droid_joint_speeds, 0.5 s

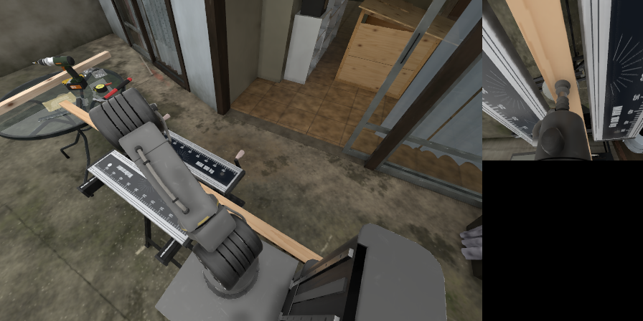R joints 12 45 -14 97 16 40 -30, 526 -197 853, 0 0 -100, -8 -100 0, 0. Torso joints 499. Head -60 52. Camera -22 86 1548, 31 -54 -78, -87 -50 0

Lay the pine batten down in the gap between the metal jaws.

[0.01, 0.07, 0.02, -0.02, 0.01, -0.05, 0.00, 1.00, -0.001, 0.00, 0.00]
